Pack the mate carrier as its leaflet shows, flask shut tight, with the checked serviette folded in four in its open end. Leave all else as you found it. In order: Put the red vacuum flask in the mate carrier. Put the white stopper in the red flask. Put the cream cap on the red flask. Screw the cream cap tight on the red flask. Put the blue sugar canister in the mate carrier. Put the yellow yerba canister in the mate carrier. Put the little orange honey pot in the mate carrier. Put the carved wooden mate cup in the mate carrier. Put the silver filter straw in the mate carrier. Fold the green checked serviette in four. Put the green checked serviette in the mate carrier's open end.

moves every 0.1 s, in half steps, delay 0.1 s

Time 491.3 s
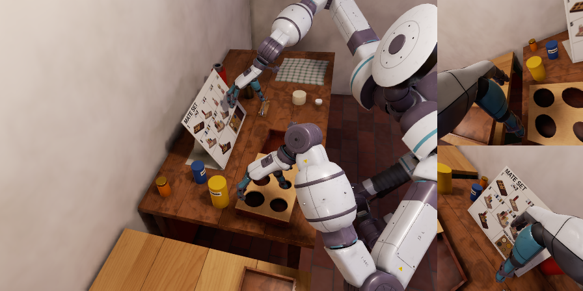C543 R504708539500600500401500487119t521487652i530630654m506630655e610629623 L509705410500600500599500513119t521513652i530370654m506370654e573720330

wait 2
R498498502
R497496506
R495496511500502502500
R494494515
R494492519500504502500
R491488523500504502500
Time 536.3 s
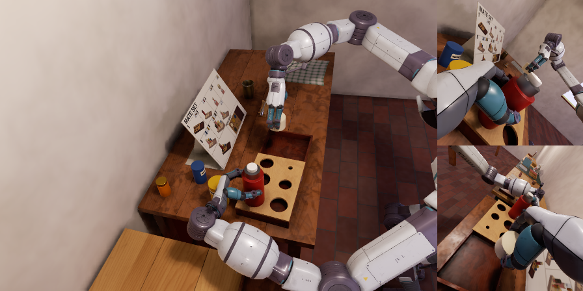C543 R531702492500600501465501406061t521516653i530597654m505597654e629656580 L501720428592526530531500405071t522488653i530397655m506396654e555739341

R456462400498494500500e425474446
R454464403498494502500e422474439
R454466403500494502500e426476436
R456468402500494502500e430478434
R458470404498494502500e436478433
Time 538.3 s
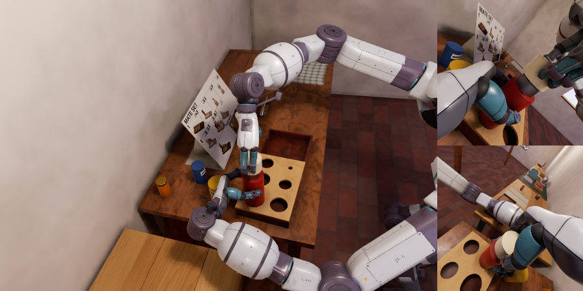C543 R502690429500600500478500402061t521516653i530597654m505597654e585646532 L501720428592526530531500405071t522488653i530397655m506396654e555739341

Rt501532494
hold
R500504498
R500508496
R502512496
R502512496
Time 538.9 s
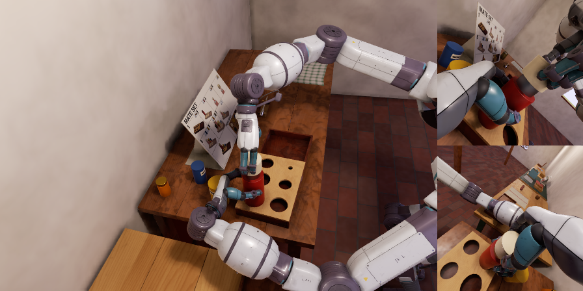C543 R502691429500600500478500402061t520516653i530597654m505597654e585646532 L501720428592526530531500405071t522488653i530397655m506396654e555739341

R500512498
R500510500
R500510500
R500510500
R500512500
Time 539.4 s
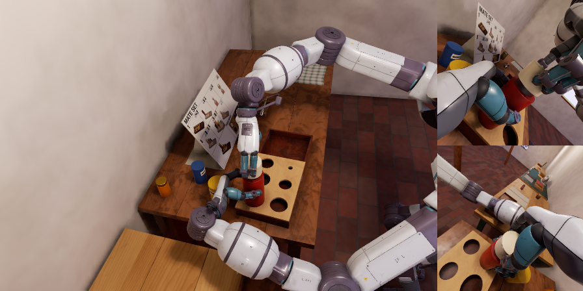C543 R502694428500600500478500402061t520516653i530597654m505597654e584648533 L501720428592526530531500405071t522488653i530397655m506396654e555739341

R500510500e500498500
R500510500
R500508500
hold
R500500500
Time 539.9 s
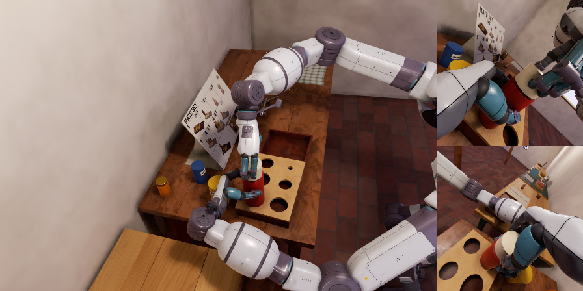C543 R502697428500600500478500402061t521516653i530597654m505597654e584649533 L501720428592526530531500405071t522488653i530397655m506396654e555739341

hold
hold
hold
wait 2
R498500498500532500500
R498500496500564500500e537430520 Lt501469495m501513498
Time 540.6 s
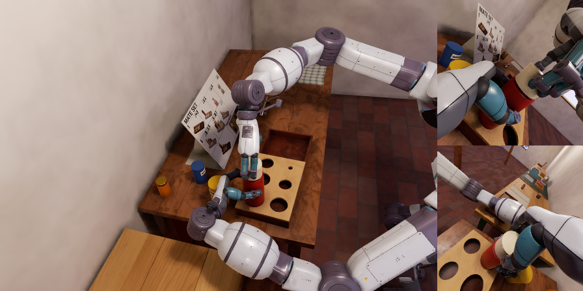C543 R502697428500600500470501405061t520516653i530597654m505597654e585647534 L500720428592526530531500405071t522488653i530397655m506396654e555739341

R500500498500576502500
R500500498500574502500e543390487
R498500498498572502500
R498500496500572502500e542378443
R498500496500572500500
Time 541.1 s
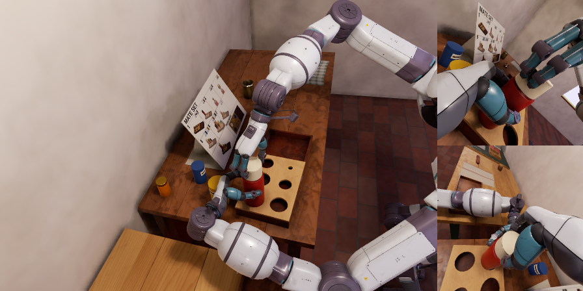C543 R502697428501600500421500439061t520516653i530597654m505597654e594625532 L501720428592526530531500405071t522488653i530397655m506396654e555739341

R498500498500572502500e525410423
R498500500502574502500e507454441
R498500500502582502500e483498456
R496502500502590502500e460534465
R494500501502598500500e440558457
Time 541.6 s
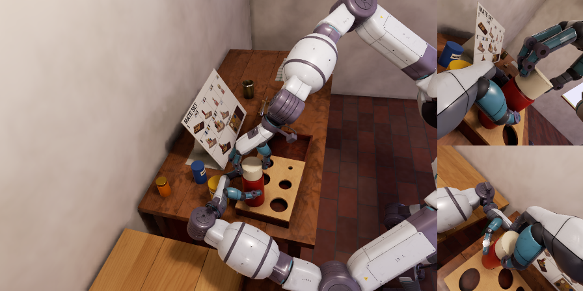C543 R502697428500600499400500505061t520516653i530597654m505597654e597609516 L501720428592526530531500405071t521488653i530398655m506396654e555739342

R496500498502606500500t504532494m501489497e427582446 Lt503468496
R496502498502610500500e429582428
R498500500504612500500e435578411
R498500500504612498500e437592411
R500502500504610498500
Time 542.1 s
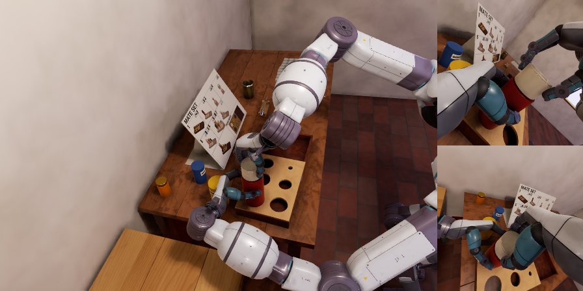C543 R501697428499600499449501586061t520516653i530597654m505597654e581627502 L500720428592526529531500405071t522488653i530398655m506396654e555739342

R500504502502608496500e479518394
R504504502502606496500t504531495i499480497m501490498e504468381
R502500498502580498500t502515499i500490499m501495499e513464404
R500500498502538500500t500499500i500500501m500500501
R498500500i500501500m500501500
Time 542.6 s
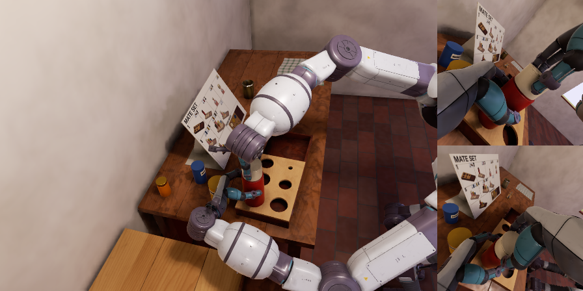C543 R501697428499600500531500595062t520515653i530597654m506597654e576631477 L501720428592526530531500405071t521488653i530398655m506396654e555739342

hold
Rt501500500
Rt500499500i500501500m500501500
Rt500495500i500505500m500505500
Rt501492500i500510500m500510500
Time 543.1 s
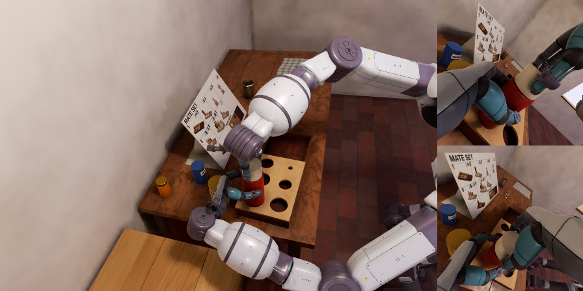C543 R501697428500600500532500595066t520513653i530600654m505600654e576631475 L501720428592526530531500405071t522488653i530398655m506396654e555739341

Ri500510500m500510500
Rt501497500i500505500m500506500
hold
Rm501500500
R500502500500472500500e497504529
R500502500500428498500e493520575
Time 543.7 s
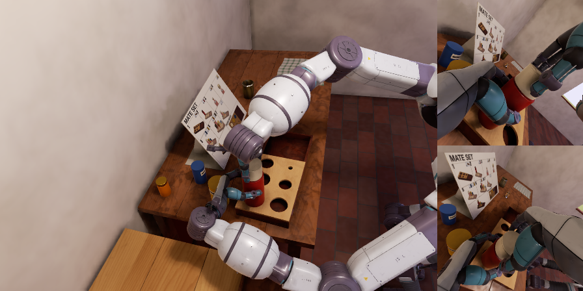C543 R501697428500600500532500595083t521506653i530609654m505610654e576631475 L501720428592526530531500405071t522488653i530398655m506396654e555739341

R500502500500400500500t500501500e493534610
R500500500498390500500e502526617
R502500498498390500500
R504498496498390502500
R504500496498390502500e530502613
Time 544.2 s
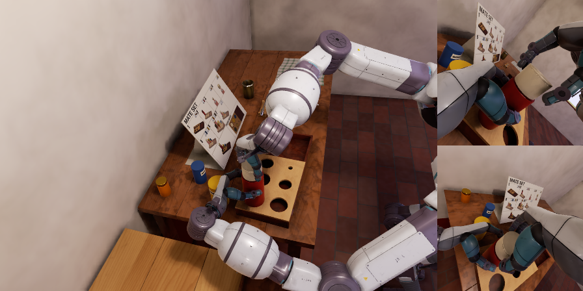C543 R501697428501600501442500581082t521507653i530609654m506610654e578636505 L501720428592526530531500405071t522488653i530398655m506396654e555739341

R504500500498390500500
R504500502496392500500e532530613
R504500502496396498500
R504498502496402500500e525552590
R504500500496410500500
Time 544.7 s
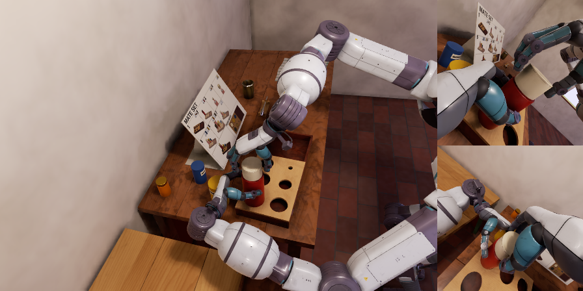C543 R502697427500600502400501497082t521507653i530609654m506610654e585643531 L501720428592526530531500405071t522488653i530398655m506396654e555739341

R502500502496416498500
R500502502496418498500e502560534
R500502502496420498500
R502502502498422498500
R502502502498420498500e472602483
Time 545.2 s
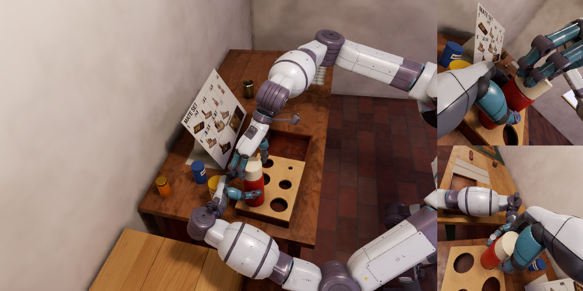C543 R502697428499600501425500434082t521507653i530609654m506610654e586655539 L501720428592526530531500405071t522488653i530398655m506396654e555739341

R500502502498416498500e463606462
R500506502498428496500
R500502500498460498500
hold
R502498500502498498500
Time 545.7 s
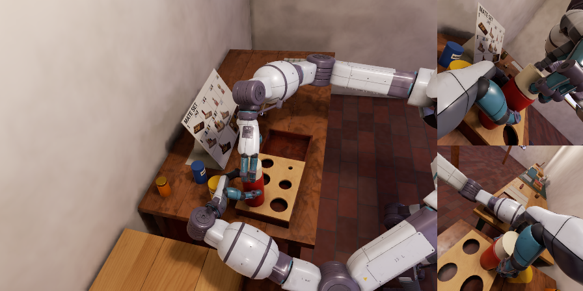C543 R502697428499600499478499403082t521507653i530609654m506610654e580674533 L500720428592526530531500405071t522488653i530398655m506396654e555739341

Rt500503500i500497500m500497500
Rt500506500i500493500m500494500
Rt500509500i500490500m500491500
R500500500t500511500i500489500m500490500
Rt500511500i500495500m500489500
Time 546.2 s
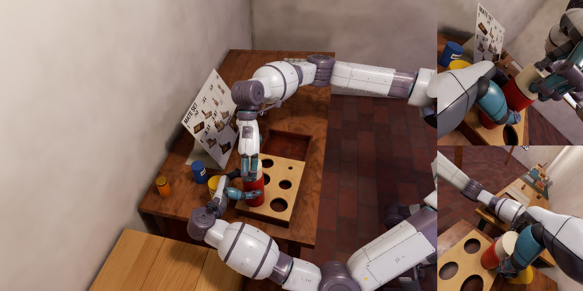C543 R503697428500600500479500402071t521512653i530603654m506604654e579674532 L501720428592526530531500405071t522488653i530398655m506396654e555739341

Rt500498500i500501500m499500500
Rt501507499i500494499m500499499
Rt501520498i500486499m500495499
Rt502531495i500480497m500490498
hold
R500500498500514500500t502532494i499478496m500488498e507484511
R500500498500544500500e520462532 Lt504468496i499520497
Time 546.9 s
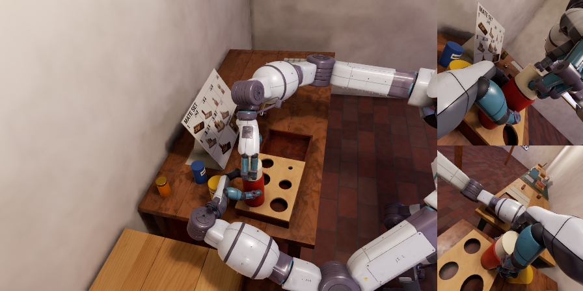C543 R503697428500600500479500402061t521517653i530598654m506599654e579674532 L501720428592526530531500405071t522488653i530398655m506396654e555739341

R500500498500570500500t503532494
R500500498500582502500
R498500498500582502500e520436518
R498502498500582502500e513446505
R498502498500584502500e498474486
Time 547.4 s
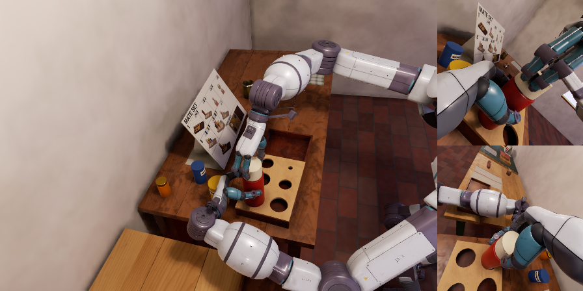C543 R502697428501600500428501430061t521516653i530598654m505598654e584661538 L501720428592526530531500405070t522488653i530398655m506396654e555739341

R498500498500586500500
R496500498500592500500
R496502498502596502500
R498502498504600502500e472454417
R498502500504604500500e470454403
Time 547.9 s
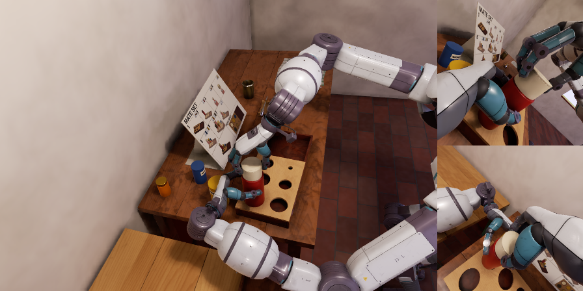C543 R501697428501600499400501504061t521517653i530598654m505598654e582652530 L501720428592526530531500405070t522488653i530398655m506396654e555739341

R496502500502606500500
R498504500504606500500e478450384
R498504502504604498500e486444383
R500502500504604498500
R498502500502582500500e482504416
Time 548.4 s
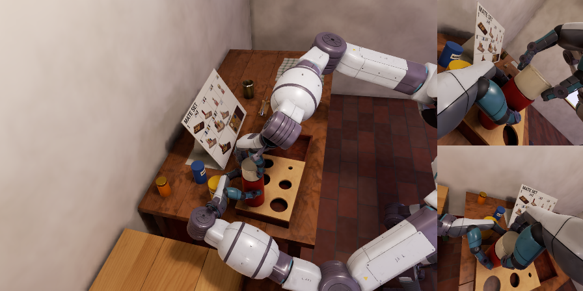C543 R501697428500600499446501584061t521516653i530597654m505598654e576640504 L501720428592526529531500405070t522488653i530398654m506396654e555739342

R498502500502552498500e493496444
R500502502502532498500e499486460
R502502500502526498500e504482469
R500500500500526500500e504478469
R500500500500526500500e507478471
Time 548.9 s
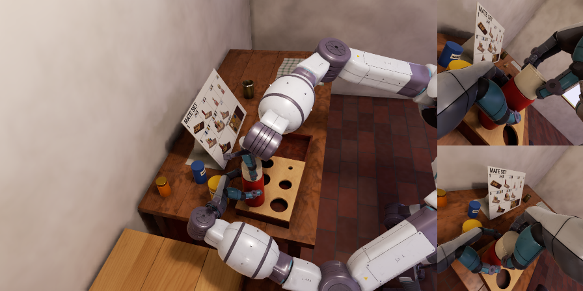C543 R501697428500600500491500600061t520517653i530597654m505598654e574638489 L501720428592526529530500405070t522488653i530398655m506396654e555739342

R500500500500526500500e504482469
R500500500500526500500e504484469 Lt502468496
R500500500500520500500
R500500500500514500500e502494484
R500500500500512500500t507532494
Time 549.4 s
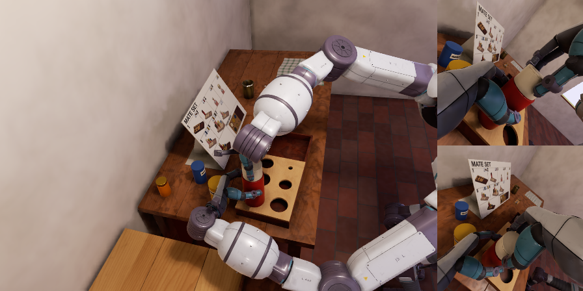C543 R501697429500600500513500599061t518517653i530597654m505598655e575634482 L501720428592526529530500405070t522488653i530398655m506396654e555739342

R500500498498510500500e501494488
R500500500498510500500
R500500500500510500500e501496488
R500500500500510500500e500496486
R500500498498510500500e501496490
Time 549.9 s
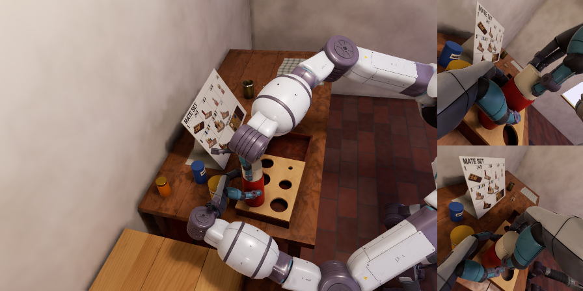C543 R501697429500600500521500598061t518517653i530597654m506598655e576632478 L501720428592526529530500405070t522488653i530398655m506396654e555739342

R500500500500498500500t509532494 L500500500500500500500
hold
hold
hold
hold
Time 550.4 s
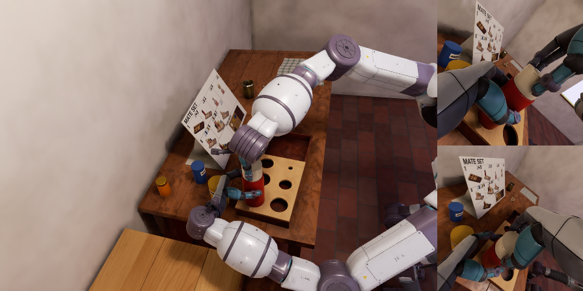C543 R501697429500600501520500598061t520516653i530598654m506598655e576631478 L501720428592526528529500404071t522488653i530398655m506396654e555738342

Rt505523497i499485498m501492498 Lt502477498i499514499m500509499
Rt502507500i500496500m500498500 Lt501493500i500504500m500503500
Rt500499500i500501500m500501500 Lt500501500i500499500m500499500
hold
Ri500501500m500501500 Li500499500m500499500
Rt501500500 Lt500501500
Rt501497500i500503500m500503500 Lt500503500i500497500m500497500
Rt501493500i500507500m500507500 Lt500507500i500493500m500493500
Rt501491500i499511500m500511500 Lt500508500i500489500m500490500
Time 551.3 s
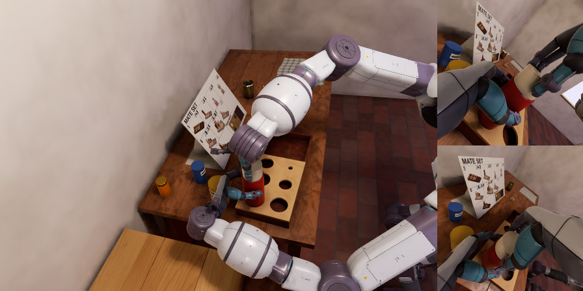C543 R501697429500600500521500598067t520514653i531600655m506601655e576631478 L501720428592526529530500405077t522491653i530395655m506394655e555739342

Ri499508500m500508500 Lt500508500i500490500m500491500
Rt501497500m500503500 Li500495500m500495500
hold
hold
hold
R500480500 L483490494e487498506
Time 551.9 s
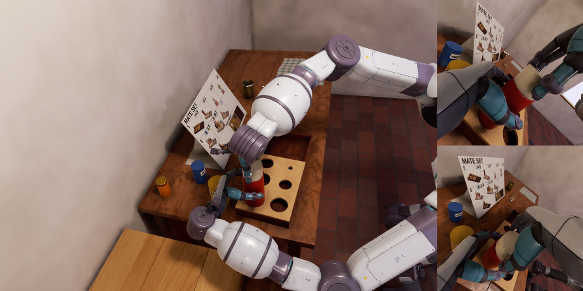C543 R501697429500600500521500598085t521505653i530610655m505610655e576631478 L501720428592526529530500405098t522501653i530383655m506383655e555739342

R494462503t500502500i500499500m500499500e511484491 L462480486
R479464507500490500500t501504500i500498500e507488491 L437472477
R461478509500480500500t500501500i500499500e496508496 L422466469498500502500t500498500i500501500m500502500
R443506515500470500500e483538508 L421474465493496513500i500501500m499500500
R430528520500466500500t500499500e478554515 L426480467487490526500t500492501i500505501m500503500
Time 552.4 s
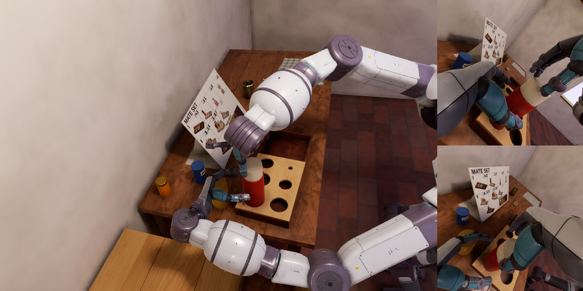C543 R495691430500600500512500599082t521507653i530609655m505610655e577631477 L487714423592527529530499405096t522500653i530384655m506384655e548730347

R428538523500464500500e476562521 L429484464484488532500t500499500i500501500m500501500
R428538523500464502500e481560522 L431486462482488534500t500499500
R429540527498462504500e479560527 L433490462482488534500t500490500i500506500m500504500
R427544533498462504500e484556532 L433492462482488534500t500501500i500499500m500501500
R427546543500464502500e492546533 L433494462482488534500t500499500i500501500m500501500
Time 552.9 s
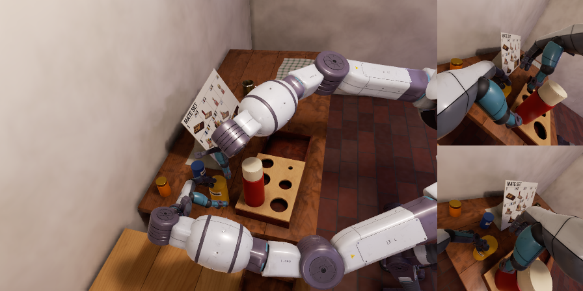C543 R476700436501600500478500598082t521507653i530609655m505609655e571646481 L468712413577555532541496409084t522492654i530389655m506387655e540711349

R431544548500464502500 L435496461482488534500t500505500i500498500
R443542549498462504500 L433496462482488534500
R453538548498462504500 L431494462482488536500
R458534551498464502500e498558567 L433494464482488536500
R458532551498464502500 L433498462482488534500
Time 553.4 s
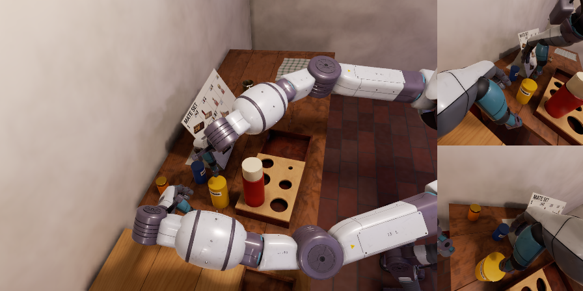C543 R461710448501600500447500585082t521507653i530609655m505609655e569655490 L449711403554579529552496414090t522497654i530387655m506387655e537697349

R456536556498462502500 L435502461482488532500
R454532556500462502500 L442500467484488532500
R459532559498466502500 L457498473487490526500
R464530555498468502500 L470498481492494517500
R471526546498474502500e509516539 L483502490495498511500
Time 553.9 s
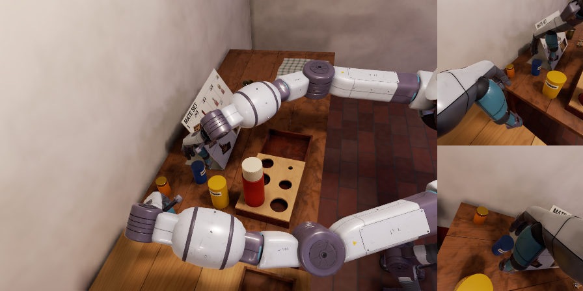C543 R449718463501600500423501563082t521507653i530609655m505609655e570666503 L434711394531593522560499420090t522497654i530387655m506387655e537690348

R480522535498482502500
R490510517
hold
R500498500500500502500
hold
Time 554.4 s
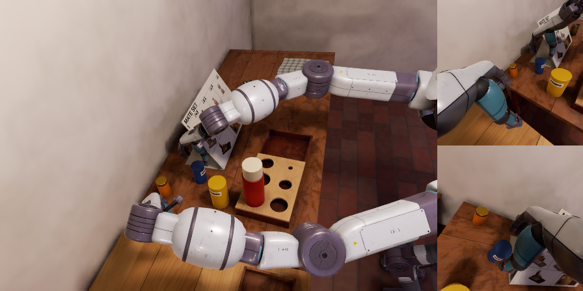C543 R446722468500600500416501555082t521507653i530609655m505609655e571669509 L432712393527594520561500420090t522497654i530387655m506387655e537690347

R500504500
R500520500
R498536498
R498552498
R500560498
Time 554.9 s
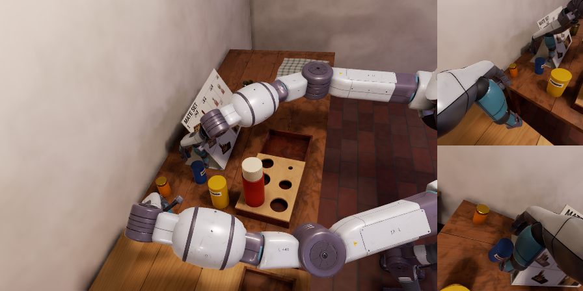C543 R446727469500600500416500555082t521507653i530609655m505609655e571671509 L432712393527594520560500420090t522497654i530387655m506387655e537690347

R500556500e500524502
R500544500e500516500
R502522500
R502508500
hold
